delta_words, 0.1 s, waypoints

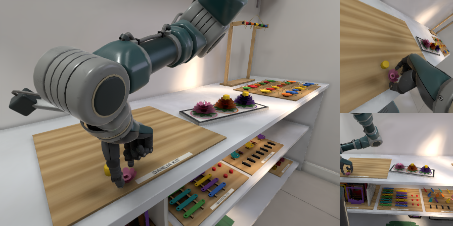R -93 231 293, 0 100 0, 12 0 99, 28, tips 15 17 124, 15 77 125, 6 43 74, -10 41 66, -21 39 60. Base. Camera 261, -1 35 94, 100 2 0

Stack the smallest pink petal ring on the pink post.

R left 1 down 4 tipaway 0 open 1t499499500i500500500m500500500r500500499l501500499 B500500500
